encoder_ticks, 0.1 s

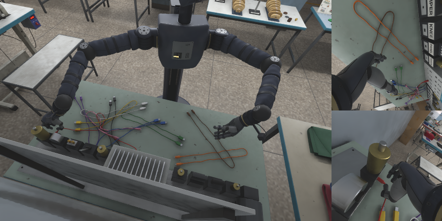R joints 77 75 -90 66 -128 70 -74, 517 -715 63, 23 -4 -97, -15 -99 0, 10, tips 17 29 106, 17 65 108, 6 43 74, -10 40 66, -21 39 59. L joints 94 42 -100 75 -55 69 -68, 606 138 153, -5 -94 -34, -2 -34 94, 96, tips 15 12 123, 21 -106 124, 4 -106 125, -13 -107 122, -28 -104 102. Torso joints 656. Base. Camera 954 -179 862, -57 8 -82, 6 100 5
2929,2897,1028,2803,587,2840,1210,10,17,29,106,17,65,108,6,43,74,-10,40,66,-21,39,59,3116,2530,913,2901,1425,2838,1269,96,15,12,123,21,-106,124,4,-106,125,-13,-107,122,-28,-104,102,656,0,0,2048

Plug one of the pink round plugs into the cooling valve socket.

2935,2975,1036,2917,589,2812,1156,10,17,29,106,17,65,108,6,43,73,-10,40,66,-22,39,59,3116,2530,913,2900,1425,2838,1269,96,15,12,123,21,-106,124,4,-106,125,-13,-107,122,-28,-104,102,656,0,0,2048
